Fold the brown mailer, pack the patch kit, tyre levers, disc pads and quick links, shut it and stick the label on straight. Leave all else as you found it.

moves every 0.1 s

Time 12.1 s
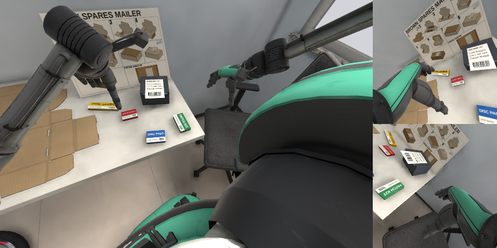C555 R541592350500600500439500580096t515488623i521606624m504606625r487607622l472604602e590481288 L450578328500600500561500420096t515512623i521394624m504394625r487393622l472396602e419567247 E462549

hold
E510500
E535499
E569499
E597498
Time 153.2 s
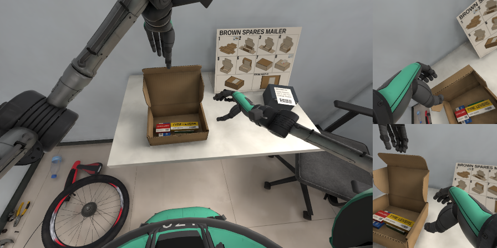C554 R532602343437573528495461592070t515504625i521589626m504589626r488590621l473588610e618563244 L486560358499600501511501401050t515486624i521421625m504421625r487420622l473418609e429556292 E495548

hold
hold
R487504501 L499503518e498489503
R475508500 L496507533499500500500e501482506
R472507500 L496517529492500499500e504481507
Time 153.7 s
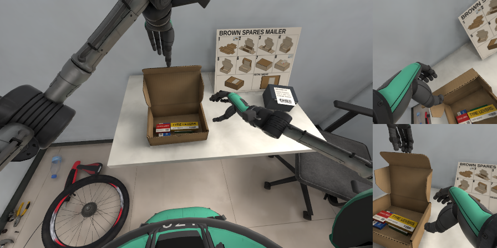C554 R527604343437573528495461592070t515504625i521589626m504589626r488590621l473588610e615569246 L485562365499600501511501401050t515486624i521421625m504421625r487420622l473418609e428553293 E495548

R477506498 L498524515486500498500e507488505
R487508498 L499517506490500498500e505495503
R496510498 L501507500496500499500e501499500
R500512498 L501509492498500499500e495501499
R500513499 L501514485497500499500e489503496
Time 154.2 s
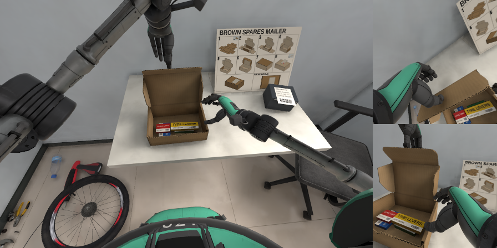C554 R521607343437572528495461592069t517506625i521589626m504589626r488590621l473588610e611575246 L485569367501599486510486401050t515485624i521421625m504421625r487420622l473418609e430549295 E495548

R499513500 L501517480e487508495
Rt495496500 L502515479500500500500e487512494
Rt494494500 L502513478502500500500
Rt492493499m500500499 L502511477503500501500
Rt491492499 L502512478503500501500
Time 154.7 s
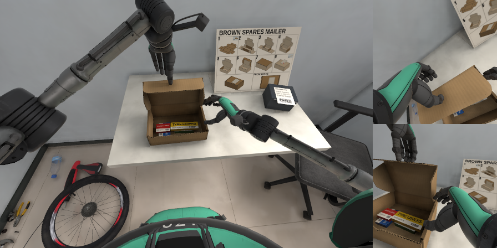C554 R521608343437573526494462592066t520508625i521589626m504589626r488590621l473588610e611574247 L487576356501599488510488401050t515485624i521421625m504421625r487420622l473418609e422555291 E495548

Rt490492499 L502514479
Rt489491499 L502516480502500500500
Ri500500499 L502517481503500500500
Rt488490499 L502519482503500501500t499501500
Rt488489499 L502520483503500501500
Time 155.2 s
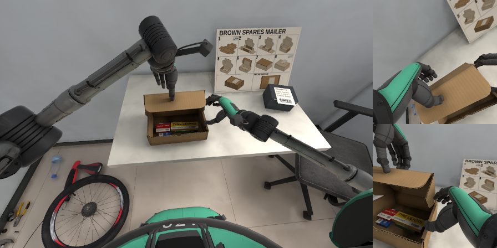C554 R521608343437573526495462592066t519508624i521588625m504589625r488590621l473588610e611574247 L488583345501600493510493401051t515487624i521421625m504421625r487420622l473418609e418562287 E495548

Rt487489499i500502500 L501521485504500501500
Rt487488498 L501522487505500501500t500498500
Rt486488498 L500522490507499501500t500497501
R498511501t485487497 L500523492510499501500e490509489
L500523493514500502500t500495500
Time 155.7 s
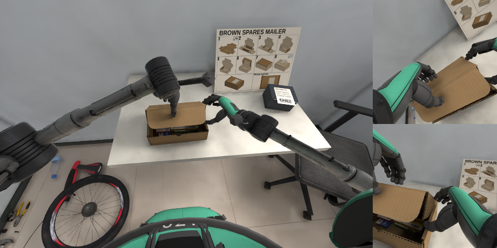C554 R521608343436572527495462592067t517507625i521590625m504589625r488590621l473588610e611575247 L489594338500600504511504401056t515491625i521421625m504421625r487420622l473418609e414568282 E495548

Rt485486497 L500521493515500502500t500492500
Rt485486497i500499500 L499514497510500501500t500490500
Lt500491500
L499504504
Rt485487497 L499503504t500493499
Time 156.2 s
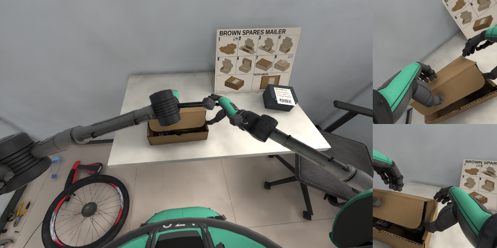C554 R521608343436572527495461592068t516507624i521589625m504589625r488590621l473588609e611575247 L489599335499598518510518402051t515487625i521421625m504421625r487420622l473418609e411570279 E495548

hold
hold
R500513502500499502500t491491498i500496500m500497500r500497500l499500500 L500510501509499502500
R501513502500497506500t497495499i500494500m500495500r500494500l500498500 L501517497516499503500
R502513502501497507500t498496500i500493500m500495500l500498500 L501522493518500502500t501495500
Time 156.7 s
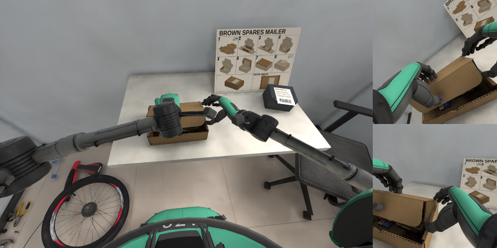C554 R521608343433570525495462592064t517507624i521586625m504587625r488587621l473586610e612573248 L489601334497596529511529405050t514484624i521420625m504420625r487420622l473418609e411572277 E495548

R501511502501497508500t497495500i500494500m500495500r500495500l500500499 L501522492515500502500
R500509502500497508500m500495500r500495500l499503498 L501522490
R502507503500497507500t496502500i500499500m500499500r500494500l499501498 L501521490497500500500t501496500i500505500m500504500r500501500l500503500
R511499504t497516499i500493500m500498500l499497498 L500520490485500498500t501494499i500509500r500501500e500501499
R523489505501501500500t498531495i500485498m500494499 L500519489476500498500t501496500r500501500l500501500
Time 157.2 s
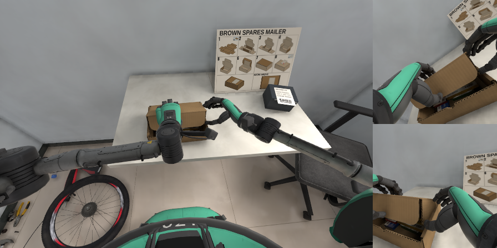C554 R523609342424562520494462592056t519509624i521579625m504581625r488579621l473581610e614569249 L490604331497592540511540409058t515480624i521408624m504407625r487409622l473418609e410575274 E495548

R537481505503505495500t499537492i500483497m500492498 L500520490470500498500r500501500
R542480500505508492500t498492501i500506501m500500501r500502500l500502500 L500505498474500496500r500501500l500501500
R538488495507510491500 L501500498479500496500i500504500m500505499l500499500
R534495492509512491500m500504501l500502500 L500500498484500497500t499508500i500500501m500504500r500509500
R532500491509513492500 L500502500487500498500m500504500
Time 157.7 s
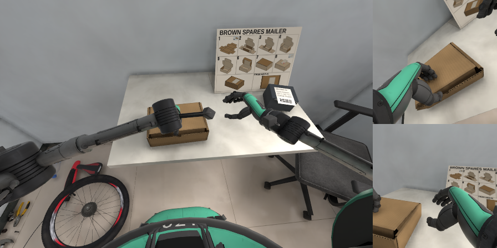C554 R542601342437568537502453588047t515517624i521578626m504579626r488580621l473581609e618566234 L490609326501600499511499401044t515479624i521421625m504419625r487415622l473419609e412575275 E495548

R537501490511515491500 L499504500489500499500
R547501488514519488500 L499506499491500499500e502498503
R556503487516522486500 L500507497494500500500i500501499
R559504489516523485500 L500505495497500500500i500502499
R559507494515522486500 L500504494
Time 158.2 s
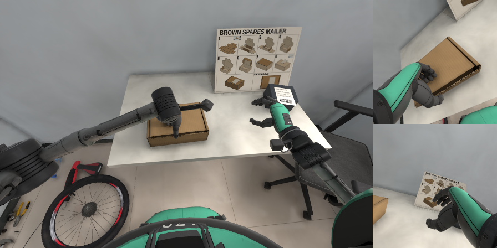C554 R569602337470565570516431571050t515514624i521579626m504580625r488580621l473582609e598583205 L490611325502599485511485402051t515485624i521418625m504421625r487420622l473418609e413574276 E495548

R559511500514520487500
R558514505513518488500 L500504499i499503500
R558515509513517489500 Li499504500
R555516513511516490500
R548517517509514491500
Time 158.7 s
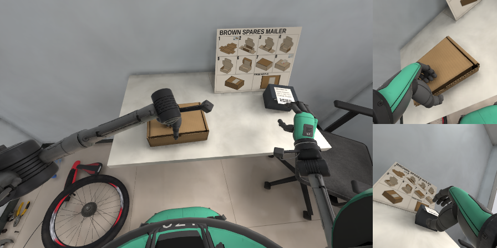C554 R601608340508549587518414547050t515514624i521579626m504580625r488580621l473582609e570598207 L491611324502599486511485402050t515485624i521420625m504421625r487420622l473418609e413574276 E495548

R537517525507511494500e475517547
R524517534504506497500e488512549 Li500504500
R512513533 Li500504501
R505507518 Li500504501m500499500
hold
